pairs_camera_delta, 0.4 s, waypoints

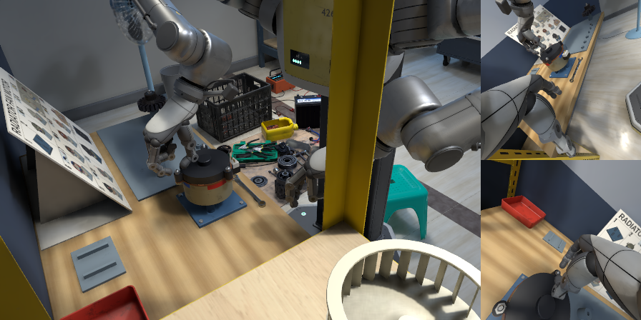R -128 20 777, 8 82 57, -84 36 -41, 8, tips 17 34 122, 18 68 124, 7 47 80, -11 44 71. L 164 75 726, 9 82 57, 97 5 -22, 104, tips 9 10 133, 26 -112 134, 7 -112 135, -11 -43 71. Base. Camera 553, -8 -82 -56

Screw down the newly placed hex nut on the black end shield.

R: position x=+0 y=+2 z=-1 rotation rx=-2.4 ry=-22.3 rz=-15.9 grip=-1 thumb thumb_x=+0 thumb_y=+0 thumb_z=+1 index index_x=+0 index_y=-1 index_z=+0 middle middle_x=+0 middle_y=+0 middle_z=+0 ring ring_x=+0 ring_y=+0 ring_z=+0 | L: position x=+0 y=+0 z=+0 grip=-1 thumb thumb_x=+0 thumb_y=+0 thumb_z=+1 index index_x=+0 index_y=+0 index_z=+0 middle middle_x=+0 middle_y=-1 middle_z=+0 ring ring_x=+0 ring_y=+0 ring_z=+0 | base forward=+0 left=+0 turn_left=+0.0
